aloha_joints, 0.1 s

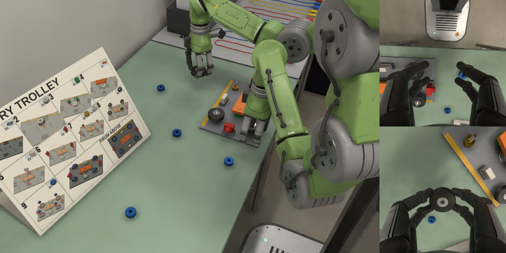R joints 6 -1 47 59 132 132 -13, 525 -244 81, 0 0 -100, -75 66 0, 33, tips 19 -25 145, 18 24 145, -18 25 145, -18 -26 145. L joints -53 -21 29 109 113 155 78, 255 -32 81, 0 0 -100, -2 100 0, 53, tips 19 34 147, 18 -34 146, -18 -34 146, -18 34 146. Torso joints 816. Base. Camera 117 683 785, 31 -65 -69, -90 -43 0
[-0.930, -0.374, 0.499, 1.894, 1.976, 2.712, 1.359, 0.42, 0.019, 0.034, 0.147, 0.018, -0.034, 0.146, -0.018, -0.034, 0.146, -0.018, 0.034, 0.146, 0.102, -0.025, 0.816, 1.036, 2.297, 2.305, -0.226, 0.26, 0.019, -0.025, 0.145, 0.018, 0.024, 0.145, -0.018, 0.025, 0.145, -0.018, -0.026, 0.145, 0.816, 0.000, 0.000, 0.000]

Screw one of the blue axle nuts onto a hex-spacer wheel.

[-0.834, -0.319, 0.491, 1.836, 2.003, 2.680, 1.291, 0.36, 0.019, 0.028, 0.147, 0.018, -0.028, 0.146, -0.018, -0.028, 0.146, -0.018, 0.028, 0.146, 0.137, -0.155, 0.878, 1.122, 2.277, 2.335, -0.280, 0.14, 0.019, -0.004, 0.137, 0.019, -0.005, 0.133, -0.017, -0.007, 0.132, -0.017, 0.006, 0.132, 0.816, 0.000, 0.000, 0.000]
